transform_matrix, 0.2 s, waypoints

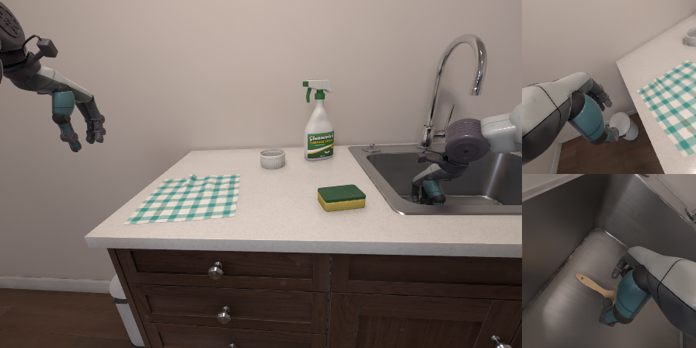R 507 -661 781, -19 18 -97, 69 -68 -26, 31, tips 23 24 136, 24 96 135, 9 54 92. L 1029 84 1092, 0 0 -100, -78 62 0, 52, tips 22 -22 153, 30 -94 155, 6 -95 154. Camera 306 100 1210, 74 -55 -38, -62 -78 -7
right matrix: 0.703 0.685 -0.189 0.507 0.711 -0.680 0.179 -0.661 -0.006 -0.260 -0.965 0.781; gripper: 0.031; thumb: 0.023 0.024 0.136; index: 0.024 0.096 0.135; middle: 0.009 0.054 0.092
left matrix: -0.620 -0.784 0.005 1.029 -0.784 0.620 0.003 0.084 -0.005 -0.002 -1.000 1.092; gripper: 0.052; thumb: 0.022 -0.022 0.153; index: 0.030 -0.094 0.155; middle: 0.006 -0.095 0.154

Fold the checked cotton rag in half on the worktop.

right matrix: 0.703 0.684 -0.193 0.507 0.711 -0.679 0.181 -0.661 -0.007 -0.265 -0.964 0.823; gripper: 0.041; thumb: 0.020 0.013 0.151; index: 0.022 0.098 0.148
left matrix: -0.620 -0.784 0.006 1.029 -0.784 0.620 0.002 0.084 -0.005 -0.003 -1.000 1.093; gripper: 0.053; thumb: 0.022 -0.021 0.153
